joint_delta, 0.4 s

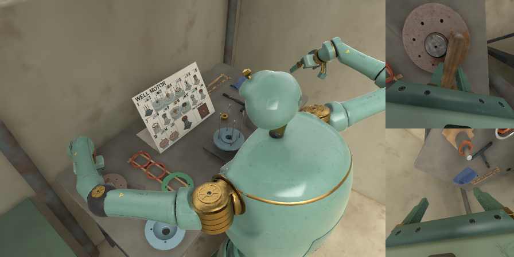R joints 77 125 -58 118 -108 70 -172, 342 -610 299, 55 -27 -79, 44 90 0, 110. L joints 86 44 -83 57 113 -98 22, 605 405 47, 0 0 -100, 34 94 0, 29. Torso joints 277. Base. Camera -131 476 952, 55 -45 -70, -65 -76 -1

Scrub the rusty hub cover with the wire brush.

R499498502499499501501500 L476599499645492516541472 B500500500
